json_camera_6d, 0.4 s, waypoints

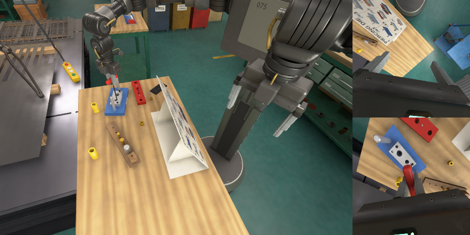R -337 -188 923, -6 65 75, 91 34 -22, 15. L 181 -3 409, -6 65 76, 74 54 -40, 110. Base. Camera 1635, 6 -65 -76
{"right": {"position": [-0.337, -0.188, 0.923], "rotation": [0.403, -0.674, 0.618, 0.913, 0.344, -0.220], "gripper": 0.015}, "left": {"position": [0.181, -0.003, 0.409], "rotation": [0.665, -0.539, 0.517, 0.744, 0.535, -0.399], "gripper": 0.110}, "base": [0.000, 0.000, 0.000]}

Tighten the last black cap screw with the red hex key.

{"right": {"position": [-0.338, -0.193, 0.927], "rotation": [0.092, -0.749, 0.656, 0.994, 0.111, -0.013], "gripper": 0.000}, "left": {"position": [0.181, -0.003, 0.409], "rotation": [0.665, -0.539, 0.517, 0.744, 0.535, -0.399], "gripper": 0.110}, "base": [0.000, 0.000, 0.000]}
